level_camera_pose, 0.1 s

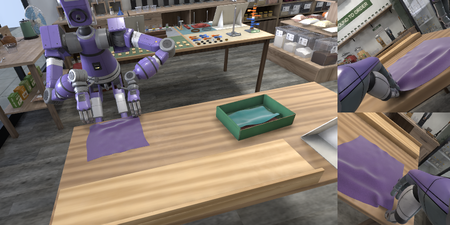R -450 601 868, -1 100 6, 23 6 -97, 36, tips 15 21 124, 21 72 125, 4 72 125, -12 73 121. L -237 638 926, 7 91 -40, -17 41 90, 0, tips 14 -41 125, 20 -50 125, 4 -47 126, -13 -47 122. Base. Camera 658, -4 57 82, 100 7 0
R387650467499600506523506403036t500500500i500500500m500500500r500500500 L441660482507591460483541590000t500500500i500500500m500500500r500500500 B500500500

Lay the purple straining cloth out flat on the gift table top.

R388651467i500500501 Lt503480492i499512495m501505497
